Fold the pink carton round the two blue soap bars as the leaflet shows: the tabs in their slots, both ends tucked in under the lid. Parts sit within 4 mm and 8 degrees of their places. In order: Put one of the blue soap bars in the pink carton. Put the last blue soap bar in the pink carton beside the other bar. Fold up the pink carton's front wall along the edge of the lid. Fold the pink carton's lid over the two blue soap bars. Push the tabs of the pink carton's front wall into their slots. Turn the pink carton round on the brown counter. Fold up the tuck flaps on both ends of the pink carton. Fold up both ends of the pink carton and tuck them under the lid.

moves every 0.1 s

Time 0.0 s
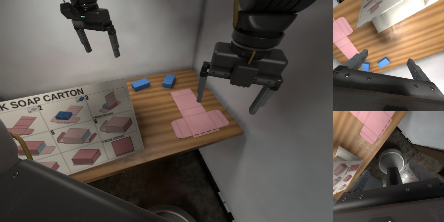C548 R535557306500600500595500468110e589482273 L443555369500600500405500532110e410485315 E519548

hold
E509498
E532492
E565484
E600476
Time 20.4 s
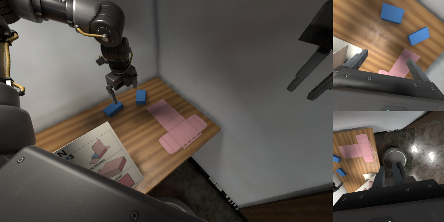C551 R563543296499600500571501430022e605472245 L452607361489599507558500582110e409511336 E520550

L462537524503500503500e484523504
L463536524503500503500e486524504
L464536523503500504500e483532504
L464537523503500503500e482536503
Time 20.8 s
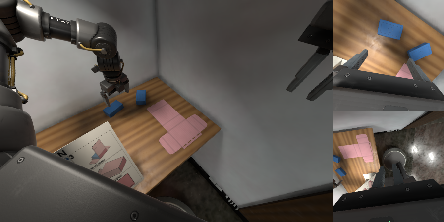C551 R563543296499600500571501430022e605471245 L437621370484598510558501582110e402521338 E520550

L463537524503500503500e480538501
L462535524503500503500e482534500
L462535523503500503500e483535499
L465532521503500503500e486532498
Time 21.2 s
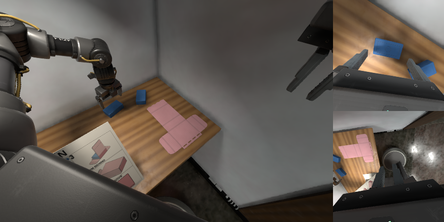C551 R563543296500600500571501430022e605472245 L423636379480597513558500581110e396536338 E520550

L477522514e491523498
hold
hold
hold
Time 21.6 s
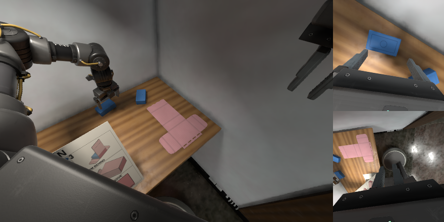C551 R563542296500600500571501430022e605471245 L418639381479597514558500582110e393541338 E520550

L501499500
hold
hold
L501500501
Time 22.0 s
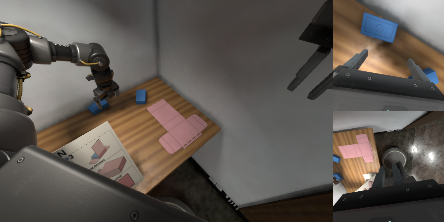C551 R563542296500600500571501430022e605471245 L418639381479597515558500582110e393541338 E520550

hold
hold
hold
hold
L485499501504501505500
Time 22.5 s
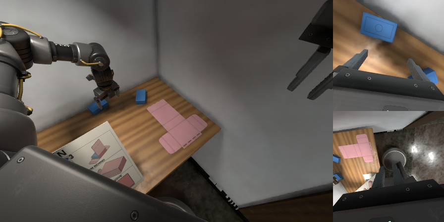C551 R563542296500600500571501430022e604471245 L419639381479597515558500582110e393541338 E520550

L471498503508503511500
L462498504511503514500
L463498505511503514500
L462498505511503514500
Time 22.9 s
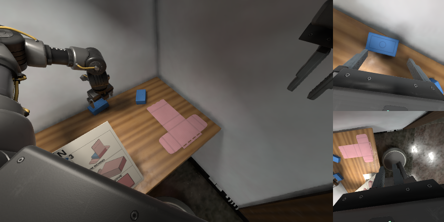C551 R563542296500600500571501430022e605471245 L406638383465590527561500579110e390542336 E520550

L465498505510503513500
L477498502506502509500
hold
L499499500
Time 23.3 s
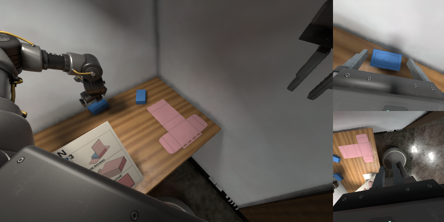C551 R563542296500600500571501430022e605471245 L396638384455582536563500578110e387543334 E520550

hold
hold
L500508500
L501515500e500514501
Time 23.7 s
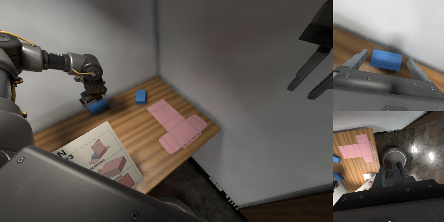C551 R563542296500600500571501430022e605471245 L396638384455582536563500578110e387543334 E520550

L501521500e500520500
Re499499501 L500521500
L500523500e500519501
L500522500501500499500e499518499
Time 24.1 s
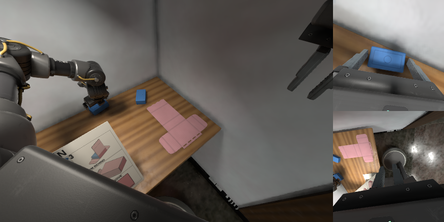C551 R563543296500600500571500430022e605472245 L397647384455582536563501578110e388551335 E520550

L499521499e498518498
L499514500
L500506500
hold
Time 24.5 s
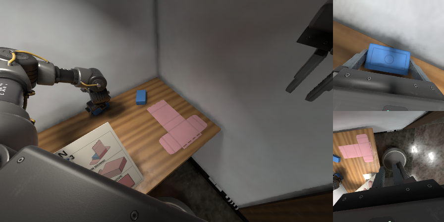C551 R563543296500600500571501430022e605472245 L396654384456582536563500578110e388556335 E520550

hold
L500499500500500500478
L500500500
hold
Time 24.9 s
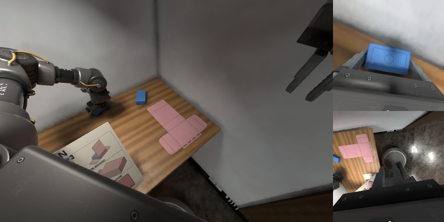C551 R563543296500600500571501430022e605472245 L396654384456582536563500578105e388556335 E520550

hold
hold
hold
L501498499
L502487498
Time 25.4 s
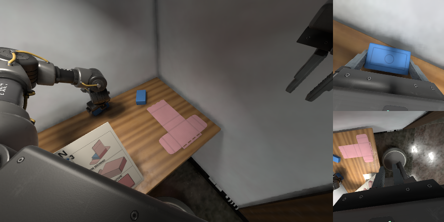C551 R563543296500600500571501430022e605472245 L397654384456582536563500578104e388556335 E520550

L505474496
L515464492500503500500
L527462489500506500500
L541472492500512501500
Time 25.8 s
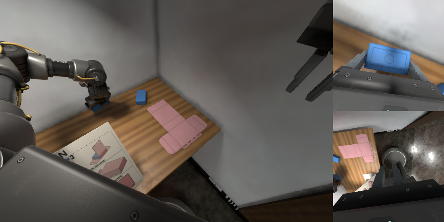C551 R563543296500600500571500430022e605472245 L402642381458582538566499575104e387551334 E520550

L551485497500517501500e520491513
Re498501499 L556495500500521501500e525495515
L557497501500522500500e525495514
L556497499500521500500
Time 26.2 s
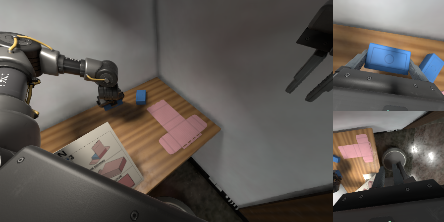C551 R563543296499600500571500430022e605471245 L425638380470582549585500553104e395548339 E520550

L557493500500521499500
L557495498500521500500
L557496497500521500500
L556497494500521500500
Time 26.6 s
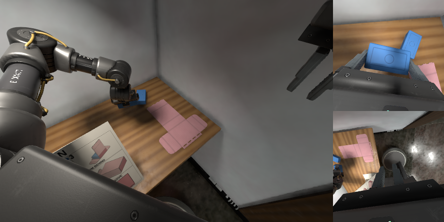C551 R563543296500600500571501430022e604471245 L447636380484582555596500527104e405547344 E520550

L557498492500521499500e525499509
L556499490500521499500e526500509
Re500500501 L557499489500521500500e527501508
L555500486500521500500e526503507
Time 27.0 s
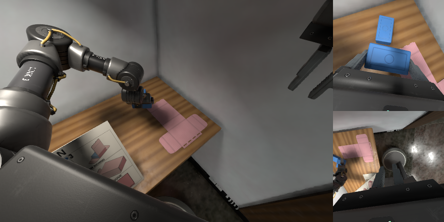C551 R563542296500600500571500430022e604471244 L467635377499582557600500502104e416547348 E520550

L554499484500521500500e525502505
L552501480500521499500e522504505
L552500478500521499500e523504504
L551501475500521500500e525506504
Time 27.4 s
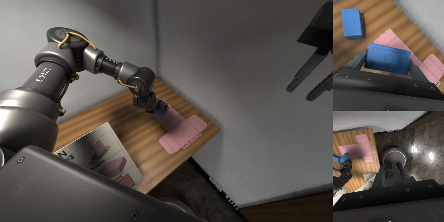C551 R563543296500600500571501430022e605472245 L488637370515582555596500473104e426549350 E520550

Re499501500 L550501475501521500500e525507503
L550501474500521499500e523507502
L551502473500521499500e525507502
L551498474500521499500
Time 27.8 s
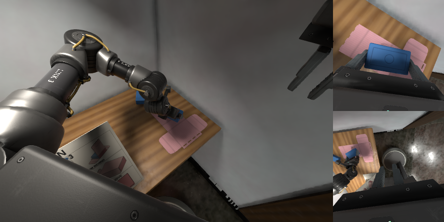C551 R563542296500600500571501430022e604472244 L510637359532582548583500444104e436552351 E520550

L550499473500521500500
L550500471500521500500
L546500473500520500500
L530500482500513500500
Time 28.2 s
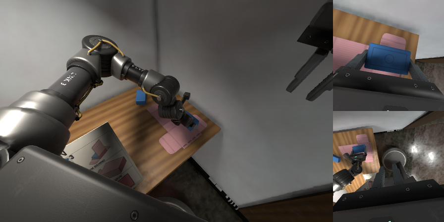C551 R563543296500600500571501430022e605472245 L529638348543582537565500424104e447555351 E520550

hold
L501499499500501499500
hold
hold
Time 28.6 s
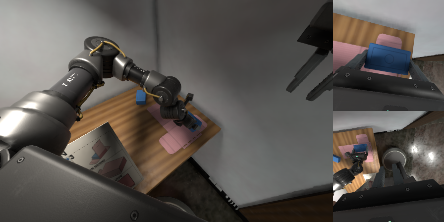C551 R563543296500600500571501430022e605472245 L531638348545582536563500422104e449556351 E520550

hold
hold
L500499499
L499499498
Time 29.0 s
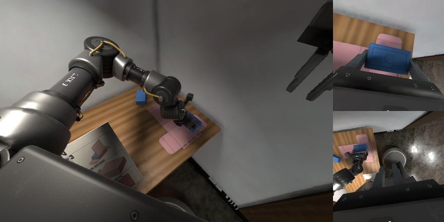C551 R563543296500600500571501430022e605472245 L530638348545582536563500422104e448556351 E520550

hold
hold
hold
L501506501
L502513501500499500500e504508499
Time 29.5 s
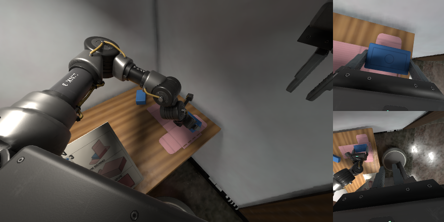C551 R563543296500600500571501430022e605472245 L530639347545582536563500422104e448556351 E520550

L502519501
L502519500
L500522500
L500524500
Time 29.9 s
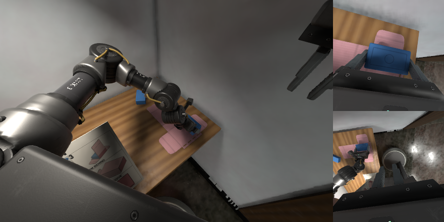C551 R563542296500600500571501430022e604471245 L531646348544582536564500423104e449562350 E520550

L500520500
L500514500500500500514
L500507499
hold
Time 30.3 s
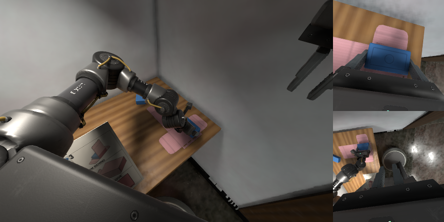C551 R563543296500600500571501430022e605471245 L531652348544582536564500423104e449567350 E520550

hold
hold
hold
hold
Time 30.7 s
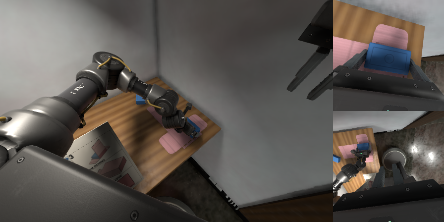C551 R563543296500600500571501430022e605471245 L531653348544582536564500423110e449567350 E520550

hold
L500497500
L500486500
L499473502
L490465508499502502500
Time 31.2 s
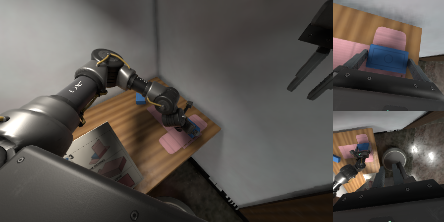C551 R563543296500600500571501430022e605471245 L531648348544582536564500423110e449564350 E520550

L479467516498505505500e479464504
L465479527497508508500e465468503
L457493534496510510500e459478501
Re499500501 L451500538495511511500e458485498
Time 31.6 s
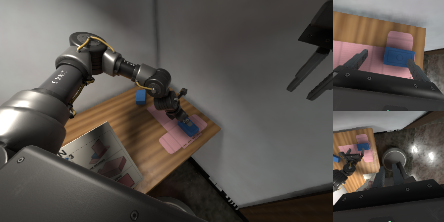C551 R563543296500600500571501430022e605472245 L519640357539587529556503417110e437553351 E520550

L452500540495511511500e465486497
L452501539496511511500e473488497
L452499540496511511500e481486497
L451501538496511511500
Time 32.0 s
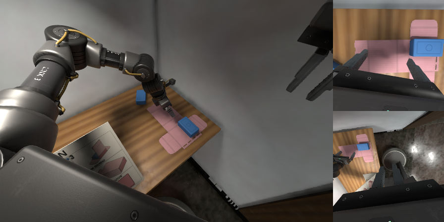C551 R563543296500600500571501430022e605472245 L500640372530594518542505409110e425547350 E520550

L450501539495511512500
L451500539495512512500
L453500539496511511500
L453500540496511511500
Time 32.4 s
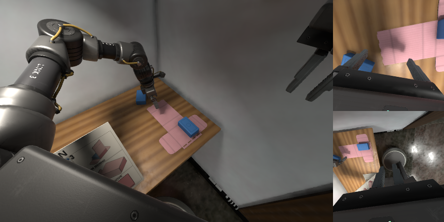C551 R563543296500600500571501430022e605472245 L481640387517598508526503404110e424544349 E520550

L451500541496511512500
L450500541496511512500e527509504
L452500538496511511500e532518504
L470501522498507507500e523516502
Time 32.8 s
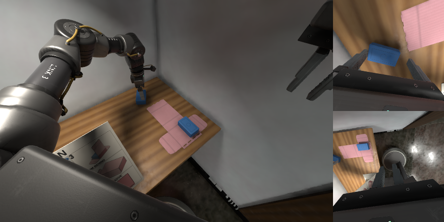C551 R563542296500600500571501430022e605471245 L461639403503600500511500401110e434546351 E520550

Re499498501 L488499509500503504500e512507501
Le502501500
L500501499500500501500
L500499500
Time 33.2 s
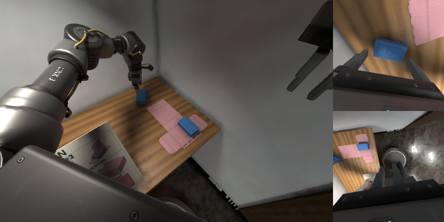C551 R563542296499600500571501430022e604471245 L458639406500600500508500400110e437548351 E520550

hold
hold
hold
L502506497
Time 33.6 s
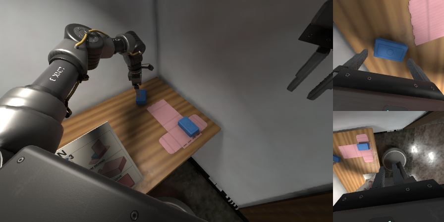C551 R563542296500600500571501430022e604471245 L458640405500600500508500400110e437548351 E520550

L503513495
L502519495
L500520498
L500521499
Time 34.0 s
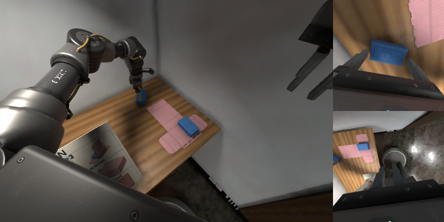C551 R563542296500600500571501430022e604471245 L459646404500600500508500400110e437552351 E520550

L500522500
L500519500
L500514499
hold
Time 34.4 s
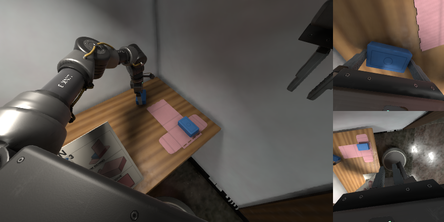C551 R563542296500600500571501430022e604471245 L459653404500600500509500400110e439557351 E520550

hold
L500500500
L500500500500501500480
hold
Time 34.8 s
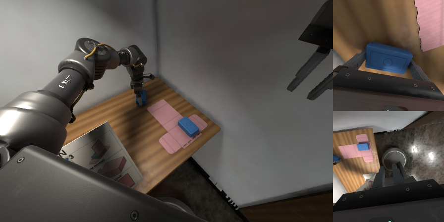C551 R563542296500600500571501430022e604471245 L459654404500600500508500400110e439558351 E520550

hold
L499500499
hold
hold
L500498500
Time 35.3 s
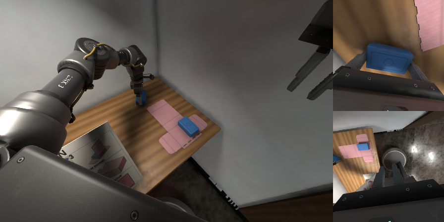C551 R563542296500600500571501430022e604471245 L459654404500600500508500400104e438557351 E520550

L500488499
L501475498500499500500
L507463491501497500500
L515461481500495500500
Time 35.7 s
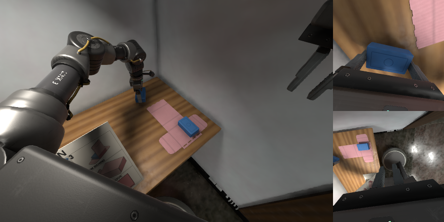C551 R563543296500600500571500430022e605471244 L460646402500600500509500400104e435551351 E520550

L527472469500493500500
L536489460500490500500
L541500455500489500500
L541501453499488500500
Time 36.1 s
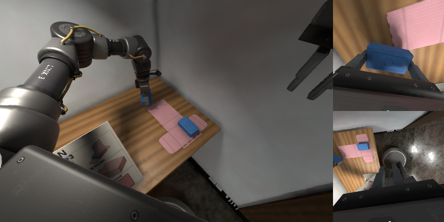C551 R563542296500600500571501430022e604471245 L472640388500600501521501402104e431546351 E520550

L541499454499488499500
L541498453499488499500
L540498453500488500500e522496501
L538498453500488500500e527492500
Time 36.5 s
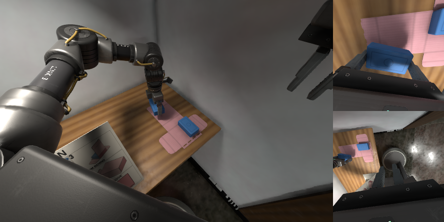C551 R563542296500600500571501430022e605471245 L486640373500600500535500406104e436547351 E520550

Re500500501 L538498453500488500500e529494500
L538499453499488500500e530500500
L540497454499489500500e538494498
L540498454499489500500e541495496
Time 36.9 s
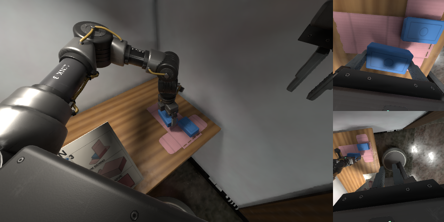C551 R563543296500600500571500430022e605472245 L504640352500600500552500414104e449546351 E520550

L540496454500488500500e542497494
L537497456500489500500e542497492
L524498470500493500500e528496494
L510498488e512496497
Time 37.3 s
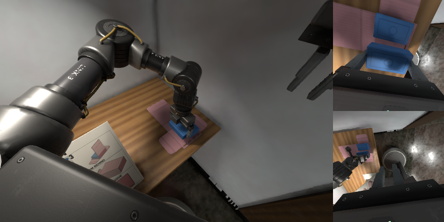C551 R563543296500600500571501430022e604471245 L517639336500600501563501422104e464544348 E520550

Le500499500
hold
hold
hold
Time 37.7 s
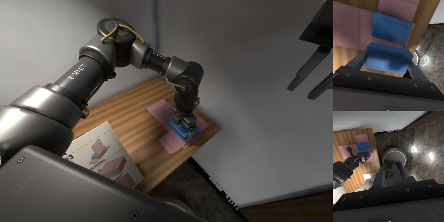C551 R563542296500600500571500430022e605471244 L518638336500600500563500423104e465543348 E520550

L500504501
L499510502
L498516502
L499519502
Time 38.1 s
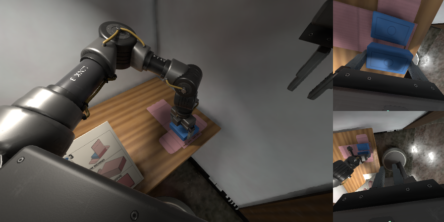C551 R563542296500600500571501430022e604471245 L517642336500600500563500422104e464546348 E520550

L501523501
L502525500
L502521501
L501515501500500499514
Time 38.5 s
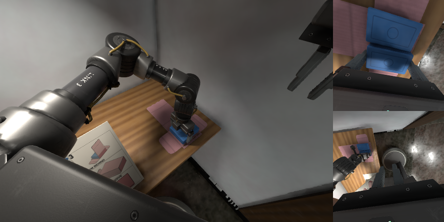C551 R563542296500600500571501430022e604471245 L518650337499600500563500423104e466553348 E520550

L500507500
hold
hold
hold
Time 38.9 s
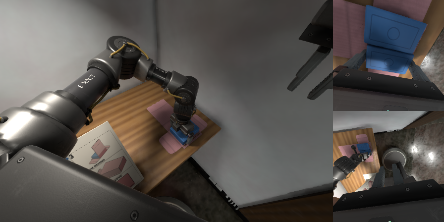C551 R563542296500600500571501430022e605471245 L518653337500600500563500423110e466555348 E520550

hold
L500497500
L500486501
L500474501
